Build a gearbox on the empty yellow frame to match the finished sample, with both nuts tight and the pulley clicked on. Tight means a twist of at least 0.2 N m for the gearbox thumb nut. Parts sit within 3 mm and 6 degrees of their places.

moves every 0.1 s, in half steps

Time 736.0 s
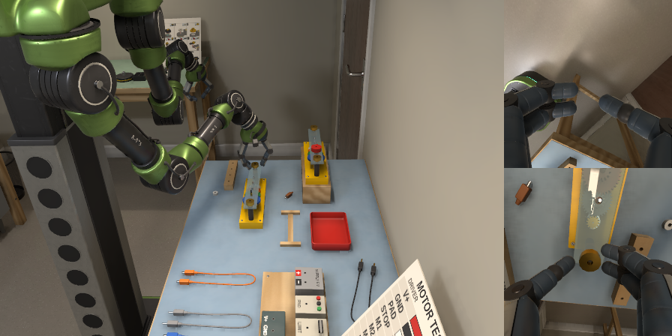C531 R496686575499600500402499480031t500476645i512524647m488523647e438646497 L435675698500600500589500546022t500520630i512481630m488481631e421649608

R499498497503456499500
R498498499501456498500
R498500499500454500500
R498498499500454500500
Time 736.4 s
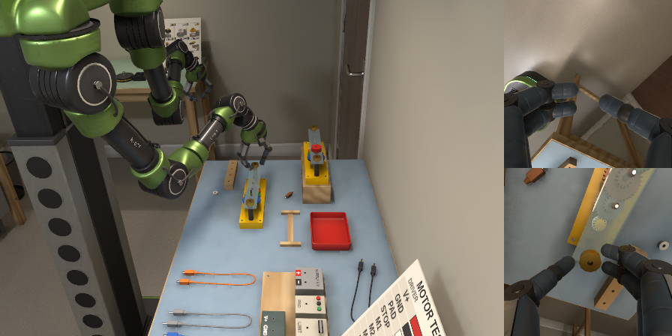C531 R496686575499600500411499454031t500476645i512524647m488523647e437648494 L435675698500600500589500546022t500520630i512481630m488481631e421649608

R498498499500454500500
R498498499502458501500
R498498499502470501500
hold
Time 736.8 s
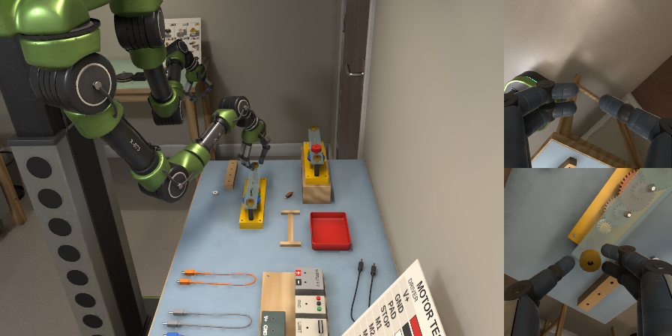C531 R496686575499600500424499435031t500476645i512524647m488523647e438648492 L435675698500600500589500546022t500520630i512481630m488481631e421649608

hold
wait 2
Rt500505500i500495500m500495500
hold
Rt500505500i500495500m500495500
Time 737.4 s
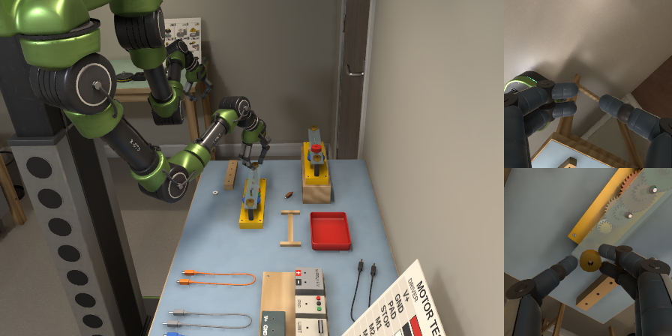C531 R496686575499600500425500434023t500480645i512520647m488520647e438649492 L435675698500600500589500546022t500520630i512481630m488481631e421649608

Rt500505500i500495500m500495500
Rt500505500i500495500m500499500
Rt500505500i500499500
Rt500502499i500497499m500497499
Rt500505498i500495498m500493498
Ri500494498
Rt500506498i500493498m500493498
Ri500494498
hold
R498498499500502500500
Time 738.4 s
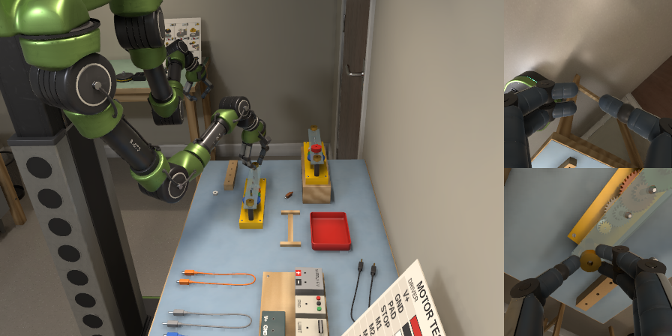C531 R496686575499600500425499434017t500483645i512517647m488518647e438649492 L435675698500600500589500546022t500520630i512481630m488481631e421649608

R498498499500516500500
R498500499500530500500
R499500497501540498500
R499498497501544498500
